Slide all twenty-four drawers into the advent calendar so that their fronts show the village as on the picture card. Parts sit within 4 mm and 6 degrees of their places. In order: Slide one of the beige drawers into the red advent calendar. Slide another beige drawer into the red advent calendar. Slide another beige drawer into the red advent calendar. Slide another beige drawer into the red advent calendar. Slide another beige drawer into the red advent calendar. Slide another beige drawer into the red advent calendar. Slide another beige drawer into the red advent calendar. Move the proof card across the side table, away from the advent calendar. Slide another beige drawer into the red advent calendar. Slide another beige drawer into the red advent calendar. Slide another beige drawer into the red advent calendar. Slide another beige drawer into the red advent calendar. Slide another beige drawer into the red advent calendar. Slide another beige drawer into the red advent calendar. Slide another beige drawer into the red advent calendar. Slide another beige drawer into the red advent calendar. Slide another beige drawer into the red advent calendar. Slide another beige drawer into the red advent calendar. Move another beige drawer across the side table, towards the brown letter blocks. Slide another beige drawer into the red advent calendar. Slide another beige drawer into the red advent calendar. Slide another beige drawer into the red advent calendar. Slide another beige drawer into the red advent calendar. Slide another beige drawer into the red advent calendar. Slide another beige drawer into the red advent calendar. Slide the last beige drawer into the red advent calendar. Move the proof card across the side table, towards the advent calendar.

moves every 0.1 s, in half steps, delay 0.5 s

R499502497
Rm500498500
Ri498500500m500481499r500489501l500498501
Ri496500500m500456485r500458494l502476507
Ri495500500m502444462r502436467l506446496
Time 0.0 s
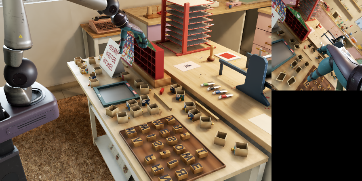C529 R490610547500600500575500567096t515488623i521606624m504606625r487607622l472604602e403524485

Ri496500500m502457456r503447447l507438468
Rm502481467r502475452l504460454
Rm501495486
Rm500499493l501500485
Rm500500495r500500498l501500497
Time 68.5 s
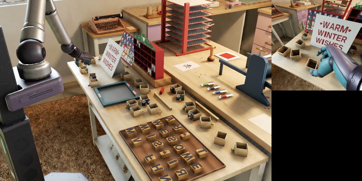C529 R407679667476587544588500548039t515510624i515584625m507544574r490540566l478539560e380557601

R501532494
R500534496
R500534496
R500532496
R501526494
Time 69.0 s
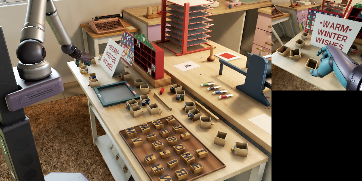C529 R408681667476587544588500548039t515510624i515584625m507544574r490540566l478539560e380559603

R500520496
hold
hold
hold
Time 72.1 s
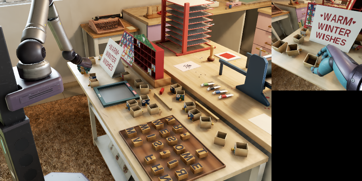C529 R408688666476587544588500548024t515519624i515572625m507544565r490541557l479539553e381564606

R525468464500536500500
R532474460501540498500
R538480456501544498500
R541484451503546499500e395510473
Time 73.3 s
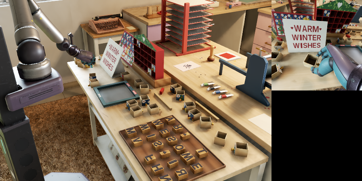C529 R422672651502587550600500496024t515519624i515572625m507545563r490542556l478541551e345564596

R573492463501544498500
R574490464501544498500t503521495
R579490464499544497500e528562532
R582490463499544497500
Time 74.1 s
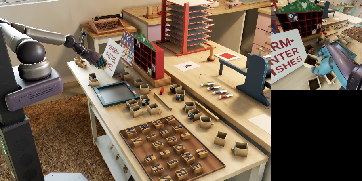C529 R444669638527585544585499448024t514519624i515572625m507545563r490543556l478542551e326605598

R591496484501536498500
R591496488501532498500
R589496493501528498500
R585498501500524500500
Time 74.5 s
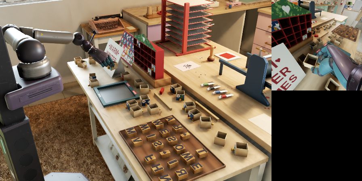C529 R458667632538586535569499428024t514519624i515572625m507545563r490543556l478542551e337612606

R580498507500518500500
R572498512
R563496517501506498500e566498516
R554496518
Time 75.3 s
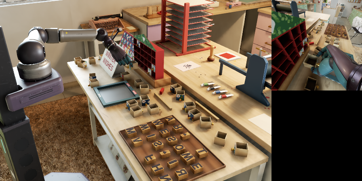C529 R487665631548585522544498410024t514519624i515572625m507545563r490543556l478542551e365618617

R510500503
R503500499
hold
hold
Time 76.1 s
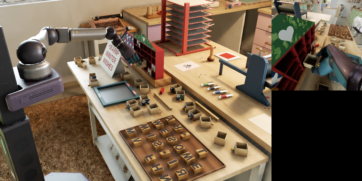C529 R497665635548585521543498410024t514519624i515572625m507545563r490543556l478542551e375619618

R501500498
hold
hold
R501500498
R501500498500498500500
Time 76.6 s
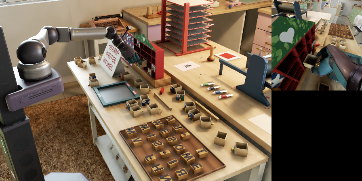C529 R498665635548584524543501410024t514519624i515572625m507545563r490543556l478542551e375618619

R503500499
R502500501
R505502503
R510502503
R516502504
R519502507
R521502508e524498501
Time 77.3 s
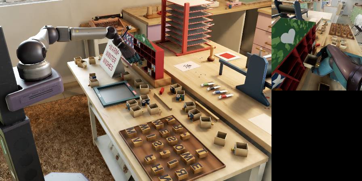C529 R498665636548584524544501410024t514519624i515572625m507545563r490543556l478542551e376617619

R520502510
R520502510
R518502509
R513502505
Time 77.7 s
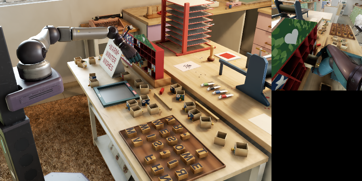C529 R501665637548585524544501410024t514519624i515572625m507545563r490543556l478542551e378618619

hold
hold
hold
Rt501516497i502484497
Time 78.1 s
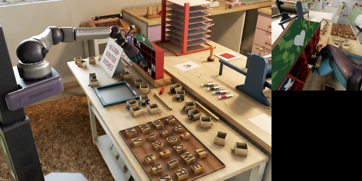C529 R504665639548585524544501410024t514519624i515572625m507545563r490543556l478542551e382619619

Rt501505499i501495499
Rt500499500i500501500
Rt500497500i500503500
R501500498t500495500i500504500
Rt500494500i500506500m500499505r500498503l501498502
Rt500496500m500498507r500497504l500499503
Rm500498508r500499505l500499504
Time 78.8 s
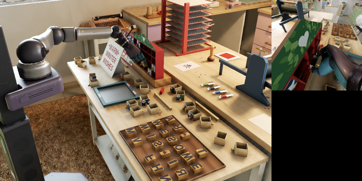C529 R505665639548584524544501410026t514519624i515574625m507545563r490543556l478542551e383619619

R497502496t501500500m500500506r500499503l500499503
R490502493502500496500m500501504l501498504
R480504487504500493500r500500502
R474504485505500489500r500500502l501499504
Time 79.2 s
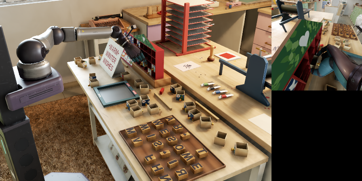C529 R505665639548584524544501410034t514513624i515580625m507544567r490541558l478541553e383619619

R473504486506500488500t500501500i500499500m499500501r500500504
R481502488t500506500i501494500l500500501
R490500493t500505500i500495500l500500501
R496500494501500498500t500512500i500488500
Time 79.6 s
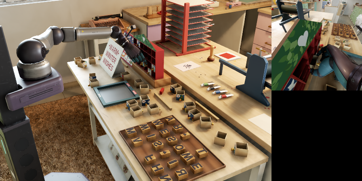C529 R504665639549584525544501410034t515513624i515581625m507544573r490540562l479539557e381619619

R502500496t500511500i500488500
R507500499t500510500i500488500
R513500502t500503500i500494500
R518500505t500503500i500497500
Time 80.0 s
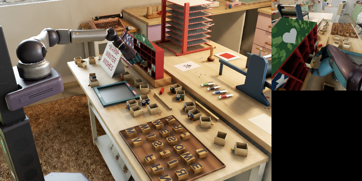C529 R500665637553580527544501410028t515517624i515576625m506544574r490540566l479539559e375621618

R521500506t500499500
R521500508t500507498i501492498m500500499r500500499l500501499
R520500506t500503500i500499500m501500500r500500501
R516500504t501507498i501493498m500500499r500500499
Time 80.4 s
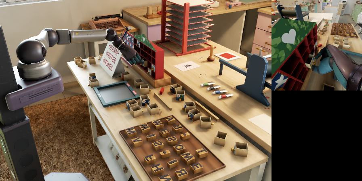C529 R501665637554580527544501410012t515527624i515564626m506544574r490540566l479539560e376621618

R513500500t501513497i501490497m500500497r500500497l500500497
R509502500t502517495i503486495l501500497
Rt499497502i499507502m500500502r500500501l500500501
Rt499492503i498511503m500500502r500500502l500500502
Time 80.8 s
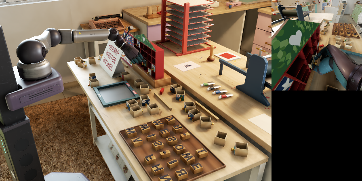C529 R504665639554580527544501410008t515529624i516560625m506544573r490540565l479539559e380621618

Ri497513503m500500502
Ri498508502m500500501r500500501l500500501
Ri499506501
R496498495i499504501e493496501
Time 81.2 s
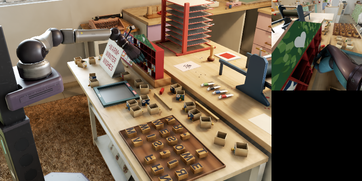C529 R506665639554580527544501410000t516539622i518552622m506544571r490540563l479539557e381621618

R486496493
R473492486499496502500t500498500i499502500
R463488479498490504500i500500499
R458490476496482507500t500495500i500502500
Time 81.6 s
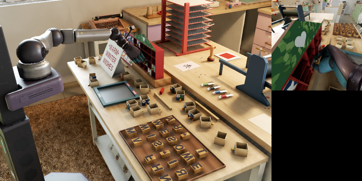C529 R506665639554580527544501410007t515531625i515563626m506544574r490540566l478539559e381621618

R461492476495476509500
R463494479493470510500t500495500i500504500
R465494480492466512500
R465496485489462512500t500496500i500505500e471426494
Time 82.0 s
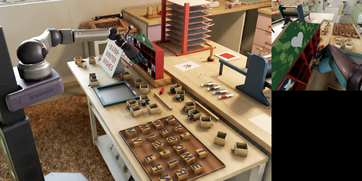C529 R503664638552580528546501411010t515530625i515566626m506544574r490540566l478539559e377620619

R464498486486460513500
R463502488486458513500t501496500i500504500
R463502488485456512500
R464502486485456512500t500497500i500503500
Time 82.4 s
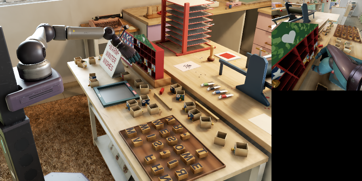C529 R496663635543584533560501420016t515525625i515568625m506544574r490540566l478539559e370612618

R465504489483456512500t500498500
R467504490484456510500t500497500i500502500e508408479
R466504492482454509500
R466502492483454507500t500497500i500502500
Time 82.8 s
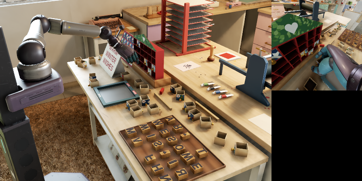C529 R489662633528590535577501436022t515521625i515573626m506544574r490540566l478539559e367599617

R466504492481456506500
R465504489482456504500t500498500i500502500
R466504487480456503500
R467504490481456502500t500498500i500502500
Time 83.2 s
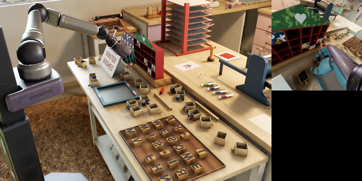C529 R483663632513594531591501458026t515518625i515575626m506544574r490540566l478539559e369584614

R467506490481456502500t500499500
R468506493482456500500t500498500
R465506494480454499500t500499500i500501500
R464506495481454497500t500499500i500501500
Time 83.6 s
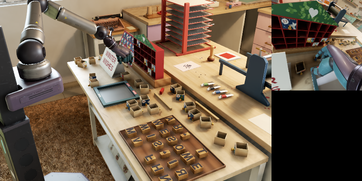C529 R476664630503597523599500483029t515516625i515577626m506544574r490540566l478539559e373570609

R463506493481456497500
R463506493482456495500t500499500i500501500
R463508490483456494500i500501500
R463508490483456494500t500498500i500501500
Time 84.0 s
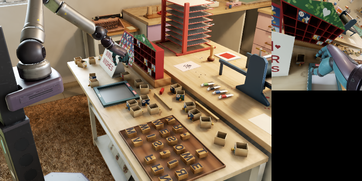C529 R471664629499599512600500509031t515515625i515579626m506544574r490540566l478539559e379558602

R463508490484456492500t500499500i500501500
R462508492483456489500t500499500i500501500
R463510493483456489500
R463508493486456488500t500499500i500501500
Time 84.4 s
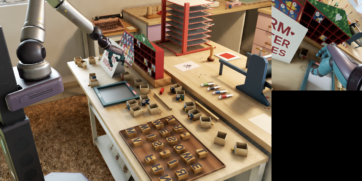C529 R464665628500600500594500535033t515514625i515580626m506544574r490540566l478539559e385550595

R466508492486456488500
R466506492487456486500i500501500e523470460
R464508491487456486500e518474464
R463508490489456486500
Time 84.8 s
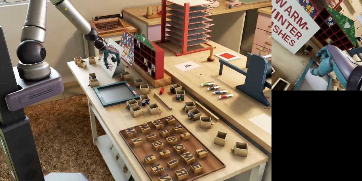C529 R458666627507599490582500557034t515513625i515581626m506544574r490540566l478539559e390545589

R461508489490454484500
R461506489493454483500
R460506491493456483500
R461508489493456483500
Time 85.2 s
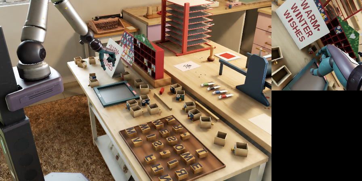C529 R452667626517597485564500577035t515512625i515581626m506544574r490540566l478539559e395541584

R463508490493456483500
R463508488496456482500
R463508488498456481500
R463510485498456481500
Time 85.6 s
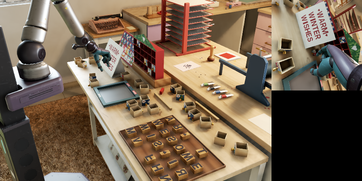C529 R446668625531594486542500591035t515512625i515581626m506544574r490540566l478539559e398539581

R461512485498456481500
R463512485500456482500
R464512486502458483500
R466512487502460483500
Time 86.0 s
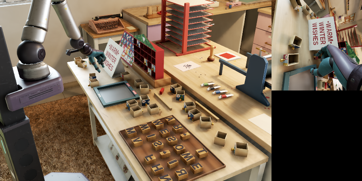C529 R440668624543590492517500599035t515512625i515581626m506544574r490540566l478539559e400539580

R469512486504462484500
R471514487505464485500
R473518486505466487500
R477520488505470489500e504510511
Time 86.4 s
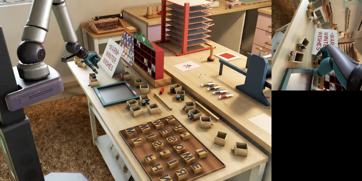C529 R434670622554584504492500600035t515512625i515581626m506544574r490540566l479539559e401541582

R479522489505474491500
R482526491504478493500
R488534494504484493500
R492540494503490495500
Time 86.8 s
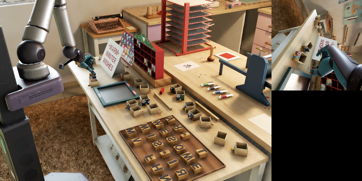C529 R429672621559579518470500595035t515512625i515581626m506544574r490540566l478539559e404544585

R496538495502494496500
R499530497
hold
hold
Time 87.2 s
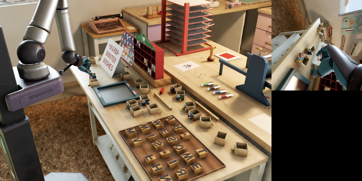C529 R426675620560575528458500591035t515512625i515581626m506544574r490540566l479539559e406550591

hold
R499502497
hold
hold
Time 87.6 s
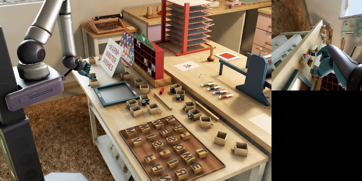C529 R426680620560574530455500589035t515512625i515581626m506544574r490540566l479539559e408556596

hold
R499514497
R497528496
R496538498
R496538498
R497534496
R498526495
R498518495
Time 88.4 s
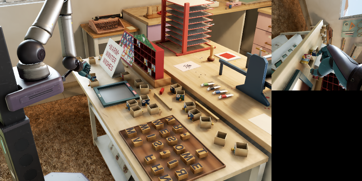C529 R426682620560574530455500589035t515512625i515581626m506544574r490540566l478539559e408558597

hold
hold
hold
Rt501505500i500495500
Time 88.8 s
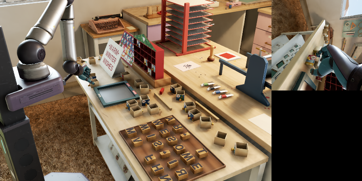C529 R425688620560574530455500589035t515512625i515581626m506544574r490540566l479539559e410565601

hold
Rt500505500i500495500
Rt500504500i500495500
Rt500504500i500495500
Rt500504500i500494500
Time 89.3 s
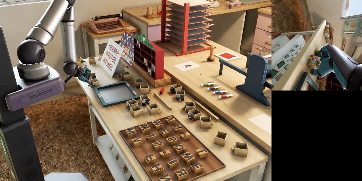C529 R425689620560574530455500589035t515512625i515581626m506544574r490540566l478539559e410566602

Rt500503499i500496499
Rt500511498i501489498m500500498r500500498l500500498
Rt501519496i502482496m500500497r500500497l501500497
Rt501521495i502481495m500500497
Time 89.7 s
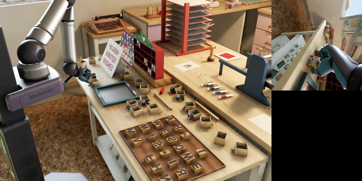C529 R425689620560574530455500589027t515518625i515575626m506544574r490540566l479539559e410566602

Rt502521495i503479495m500500497r500500497l501501497
Rm500500497r500500497
Rm500500497l500500498
Ri502479495m500500497r500500497l500500498
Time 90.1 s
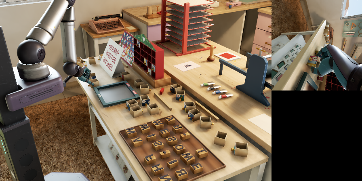C529 R425689620560574530455500589024t515519624i515573625m506544573r490540564l479539558e410566602

hold
Rm500500497r500501497l500501498
hold
Rm500500497l500501498
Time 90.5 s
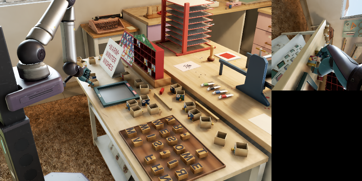C529 R425689620560574530455500589023t515520624i516573625m506544568r490540560l479540554e410566602

R501500498r499501499
R500490500
R500476500m500501498r499501499l500501499
R498460499
R501448498
R516442504r500501499
R535440511
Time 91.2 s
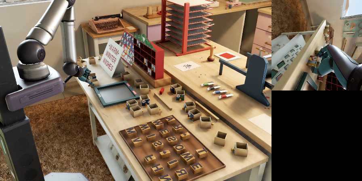C529 R425689620560574530455500589023t515520624i516573625m506544564r490541557l478541551e410566602

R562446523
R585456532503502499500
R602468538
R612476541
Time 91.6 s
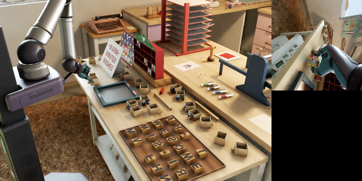C529 R425682620560574530455500589024t515520624i516573626m506545562r490542556l478542551e408556596

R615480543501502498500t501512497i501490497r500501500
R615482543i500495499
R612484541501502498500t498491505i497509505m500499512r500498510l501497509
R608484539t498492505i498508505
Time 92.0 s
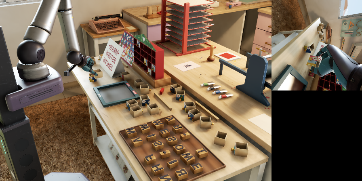C529 R436673624560574530456500590018t515523624i516569625m506545562r490543556l478542551e410548587

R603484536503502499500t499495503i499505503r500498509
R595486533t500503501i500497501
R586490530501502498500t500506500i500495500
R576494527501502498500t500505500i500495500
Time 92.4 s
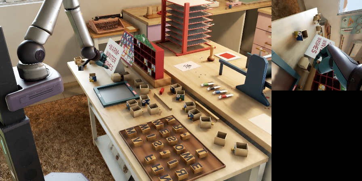C529 R455669632561573530456500590000t517540620i518552621m506545562r490543556l478542551e417548582

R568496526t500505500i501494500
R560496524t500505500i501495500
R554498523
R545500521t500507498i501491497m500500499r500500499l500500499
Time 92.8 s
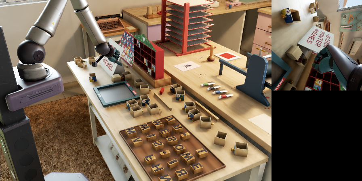C529 R472667638562573530457499590001t515535624i516558626m506544574r490540566l479539560e424550580

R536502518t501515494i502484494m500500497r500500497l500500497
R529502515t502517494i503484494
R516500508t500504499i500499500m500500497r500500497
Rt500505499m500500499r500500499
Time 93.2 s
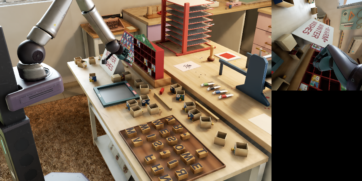C529 R484666643562573529458499591000t515540625i517553626m506544574r490540566l479539560e428553580

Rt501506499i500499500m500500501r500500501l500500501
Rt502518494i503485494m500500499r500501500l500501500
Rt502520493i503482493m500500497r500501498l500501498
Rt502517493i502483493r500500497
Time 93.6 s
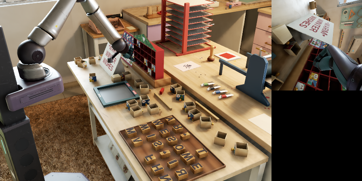C529 R490666646562573530458499591000t515540625i517549625m506544571r490540564l479539557e431556580

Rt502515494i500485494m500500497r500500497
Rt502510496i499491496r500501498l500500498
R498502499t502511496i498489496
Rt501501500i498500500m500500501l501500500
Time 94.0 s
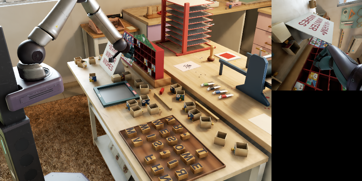C529 R491666646562572530458499591000t515542625i519551626m506544571r490541563l479540557e431556580

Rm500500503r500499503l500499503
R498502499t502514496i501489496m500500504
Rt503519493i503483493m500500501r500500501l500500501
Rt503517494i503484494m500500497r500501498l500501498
